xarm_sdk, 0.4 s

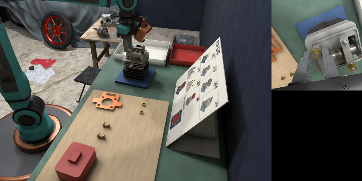R 596 45 961, 0 0 -100, 54 84 0, 21. Camera 543 -861 1442, 8 77 -63, 100 -10 0
arm.set_servo_cartesian([596.5, 44.6, 961.4, 179.8, -0.1, 147.0])
arm.set_gripper_position(165)

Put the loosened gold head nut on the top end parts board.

arm.set_servo_cartesian([596.6, 44.5, 961.2, 179.8, -0.1, 87.2])
